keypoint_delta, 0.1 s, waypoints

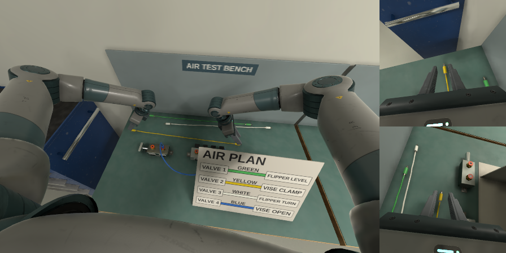R 260 664 407, 55 83 -11, -10 -6 -99, 34. L -329 663 497, -55 83 8, 20 4 98, 34. Base. Camera 726, 0 80 59, 100 0 0

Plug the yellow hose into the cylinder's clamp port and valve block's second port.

R491519503523483500517489500 L505522500478482507482486506 B500500500
